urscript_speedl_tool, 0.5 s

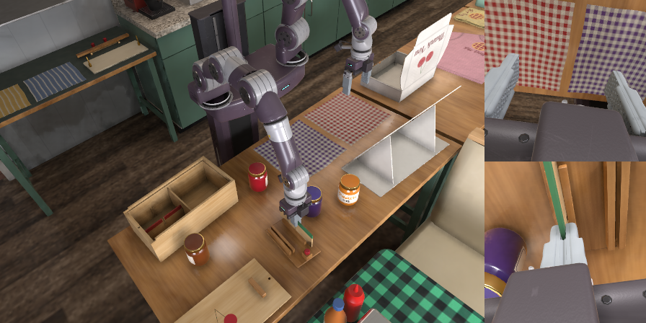R 74 1021 701, 1 100 0, -83 0 -56, 3. L 343 810 1145, 0 100 0, -80 0 -61, 94. Base. Camera 1092, -7 71 70, 99 10 0

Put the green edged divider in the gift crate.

speedl(in_tool([-0.007, 0.002, -0.143, -0.01, 0.00, 0.00]), a=5) # right
rq_move(255) # right
speedl(in_tool([0.000, 0.000, 0.000, 0.00, 0.00, 0.00]), a=5) # left
rq_move(0) # left
set_base([0.000, 0.000, 0.000])
